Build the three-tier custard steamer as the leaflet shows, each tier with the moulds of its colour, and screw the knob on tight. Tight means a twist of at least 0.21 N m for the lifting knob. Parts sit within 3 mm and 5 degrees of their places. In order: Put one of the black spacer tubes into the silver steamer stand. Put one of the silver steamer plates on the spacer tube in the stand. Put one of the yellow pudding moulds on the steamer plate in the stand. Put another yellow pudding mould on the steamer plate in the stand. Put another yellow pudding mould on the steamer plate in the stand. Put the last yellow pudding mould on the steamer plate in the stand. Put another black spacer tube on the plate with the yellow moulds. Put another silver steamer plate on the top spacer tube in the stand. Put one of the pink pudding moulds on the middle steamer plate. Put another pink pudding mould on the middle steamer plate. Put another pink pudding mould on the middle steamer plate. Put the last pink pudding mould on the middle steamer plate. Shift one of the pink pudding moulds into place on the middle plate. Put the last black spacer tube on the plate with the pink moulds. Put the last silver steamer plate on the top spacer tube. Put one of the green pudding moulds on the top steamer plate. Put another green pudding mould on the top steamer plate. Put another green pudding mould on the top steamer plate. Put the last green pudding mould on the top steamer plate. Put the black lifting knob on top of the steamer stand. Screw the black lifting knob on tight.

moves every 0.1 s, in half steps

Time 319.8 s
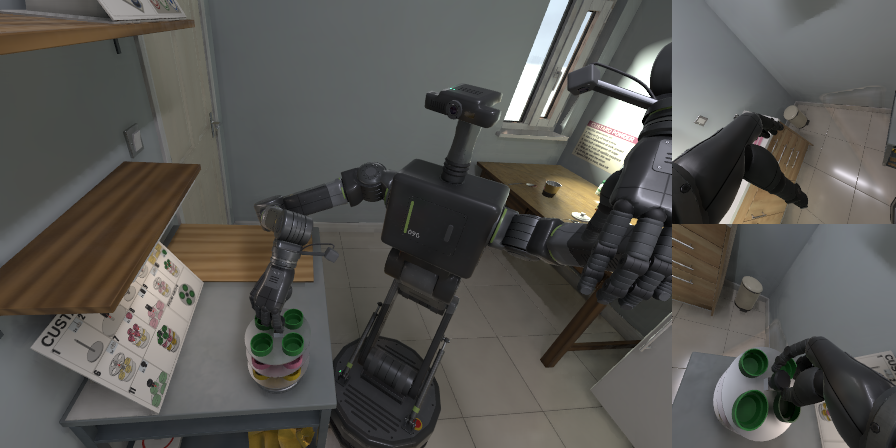C534 R479647365500600501465501406003t500534624i530560625m507545569r490541563l479540556e461630455 L579550319500600500556500583096t515512623i521394624m504394625r487393622l472396602e644560338

Rt508503500i495494498
Rt510503500i494494498
Rt511503499i493494497
Rt512503498i492494497
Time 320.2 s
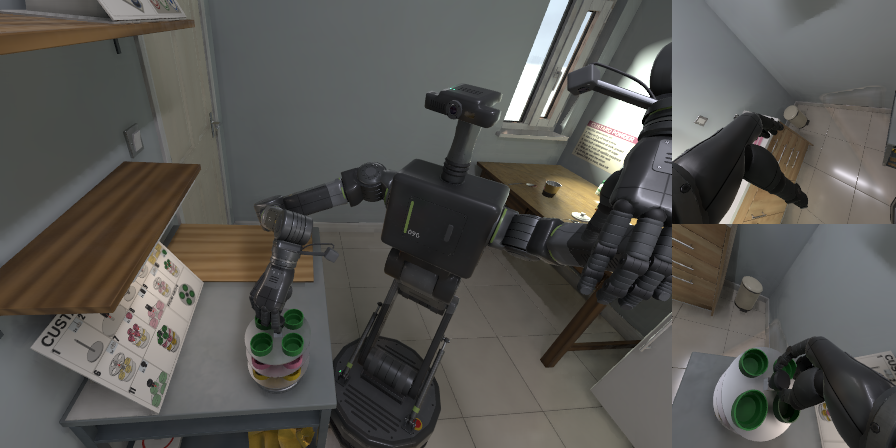C534 R479647365500600501465501406008t503530624i526563625m507545569r490541563l479540556e461630455 L579550319500600500556500583096t515512623i521394624m504394625r487393622l472396602e644560338

Rt514505498i492493497
Rt514506498i492492497
Rt513508498
Ri497491498
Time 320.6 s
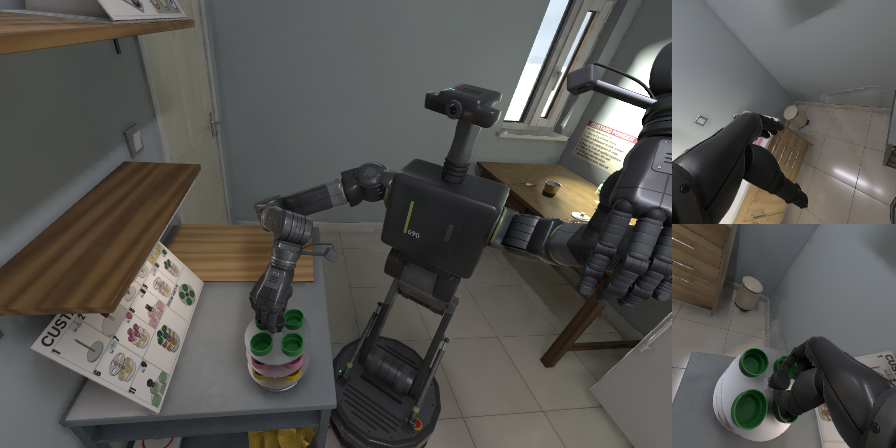C534 R479647365500600501466501406015t511525624i517566625m507545569r490541563l479540556e461630456 L579550319500600500556500583096t515512623i521394624m504394625r487393622l472396602e644560338

Rt506498500i497502500
Rt506495500i498505500
Rt504495500
Rt495498500i505502500
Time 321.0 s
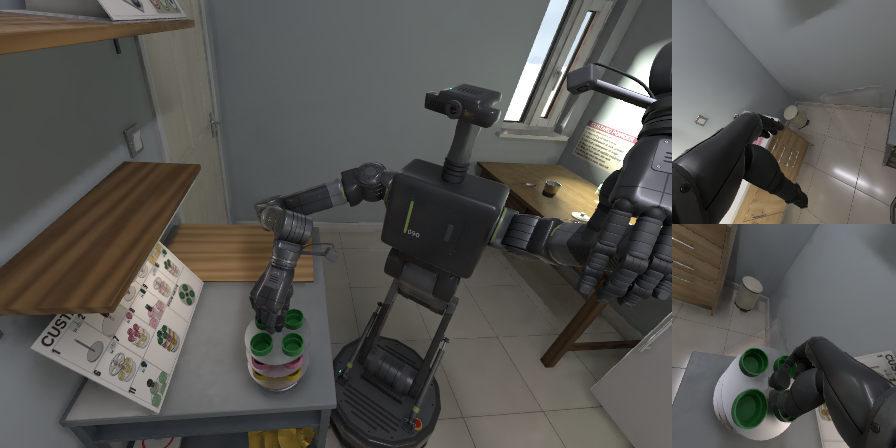C534 R479647366500600501465501406021t517522624i515570625m507545569r490541563l479540556e461630456 L579550319500600500556500583096t515512623i521394624m504394625r487393622l472396602e644560338

Rt486502500i513498500
Rt482507500i517493500
Rt486509500i513491500
Rt494509500i505491499
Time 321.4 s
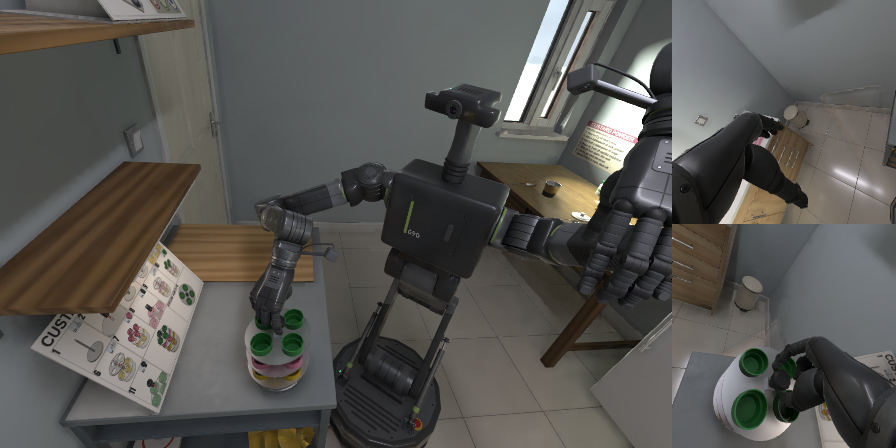C534 R479647365500600501465501406011t498528624i533564625m507545569r490541563l479540556e461630455 L579550319500600500556500583096t515512623i521394624m504394625r487393622l472396602e644560338

Rt503510500i497490499
Rt508511500i494490498
Rt509506500
Rt509505500i495494498
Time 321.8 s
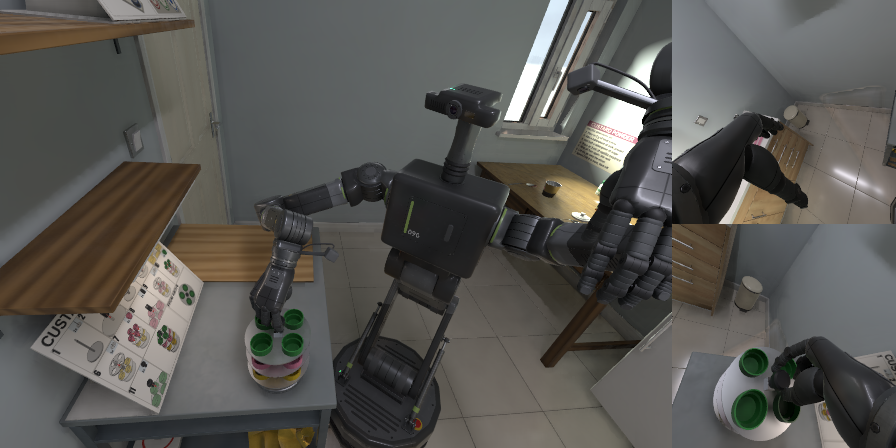C534 R479647365500600501465501406005t500532624i531560625m507545569r490541563l479540556e461630455 L579550319500600500556500583096t515512623i521394624m504394625r487393622l472396602e644560338

Rt510505499i494494497
Rt511505499i493495497
Rt513504499i492495497
Rt514505498i492495497
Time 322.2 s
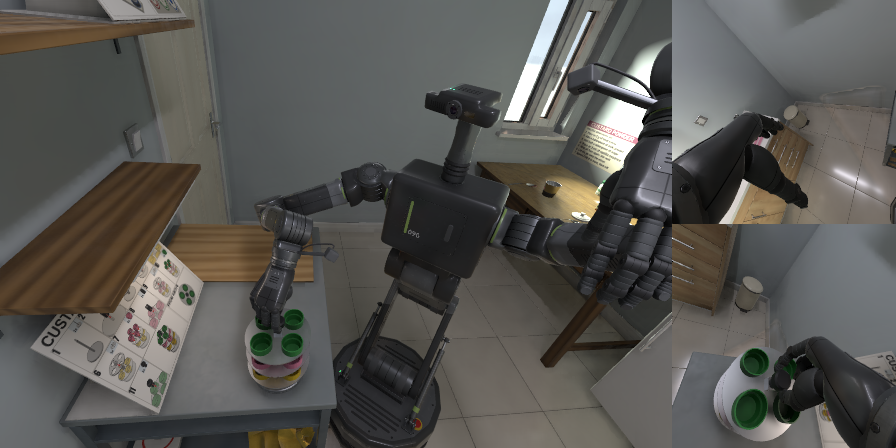C534 R479647365500600501466501406009t502529624i525563625m507545569r490541563l479540556e461631455 L579550319500600500556500583096t515512623i521394624m504394625r487393622l472396602e644560338

Rt515506498i492494497
Rt515507498i493492498
Rt514509498
Rt510508498i497492498
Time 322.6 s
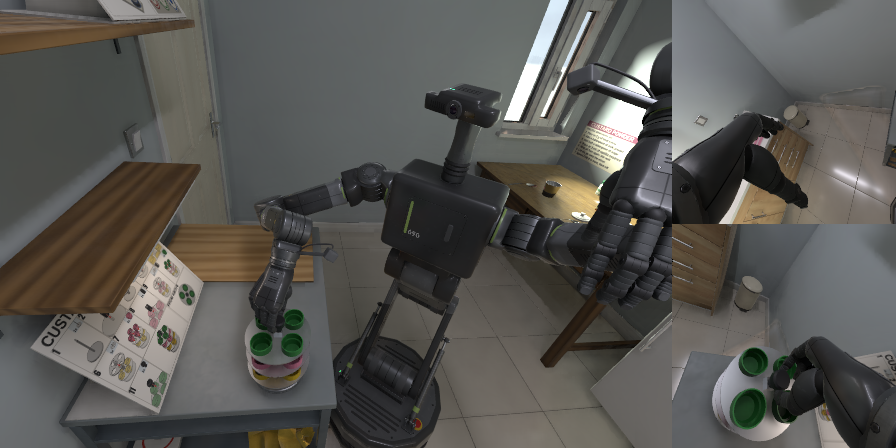C534 R478647366500600501465501406014t511526624i516566625m507545569r490541563l479540556e461630456 L579550319500600500556500583096t515512623i521394624m504394625r487393622l472396602e644560338

Rt508503500i499497499
Rt507496501i499504500
Rt507495501i499505500
Rt504496500
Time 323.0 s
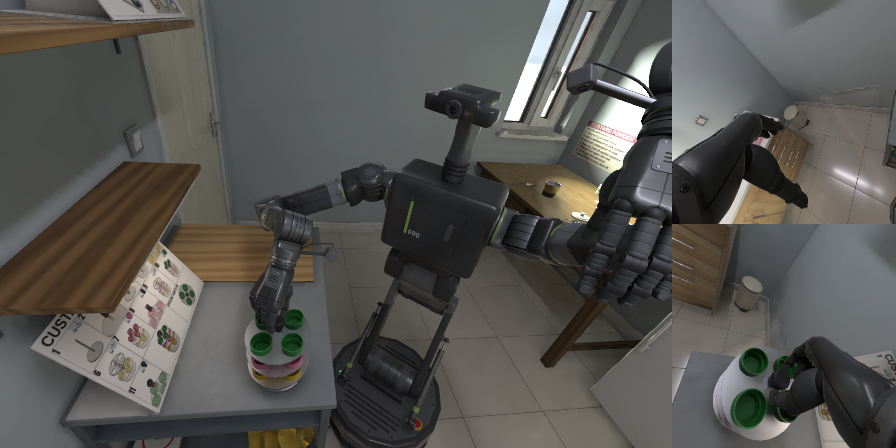C534 R479647366500600501465501406020t517522625i515570625m507545569r490541563l479540556e461630456 L579550319500600500556500583096t515512623i521394624m504394625r487393622l472396602e644560338

Rt500498500
Rt498499500i500501500
hold
Rt500501500m500500501
Rt499501500i500501500m500500502r500500502l500499501
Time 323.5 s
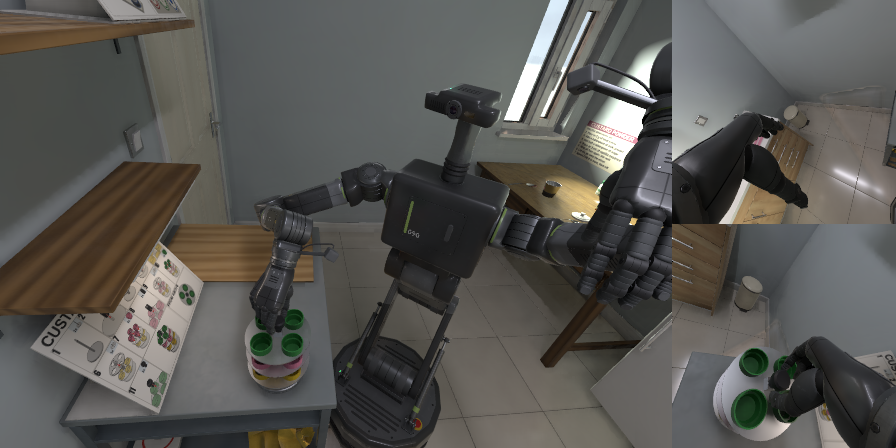C534 R479647365500600501465501406022t516521625i515571625m507545569r490541563l479540556e461630455 L579550319500600500556500583096t515512623i521394624m504394625r487393622l472396602e644560338

Rr500499503l500499503
Rt499503500i500498500m500499504r500499503l500499503
R501496502t499505500i500495500
R500494503t500505500
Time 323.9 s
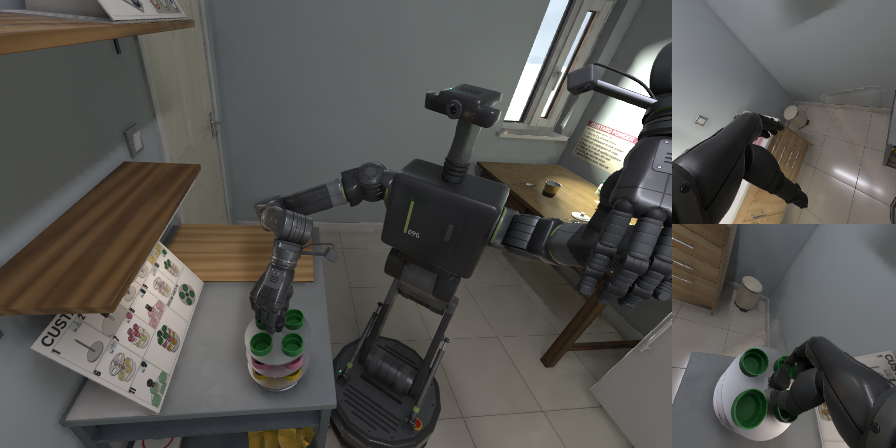C534 R479647365500600501465501406017t515524625i515569625m507543574r490540566l479539560e461630455 L579550319500600500556500583096t515512623i521394624m504394625r487393622l472396602e644560338

Rt500501500i500495500
Ri500495500
R501498502500508500500t501514497i502487497m500500499r500500499l500500499
R501502502500516500500t503530490i505473490m500500497r500500497l500500497
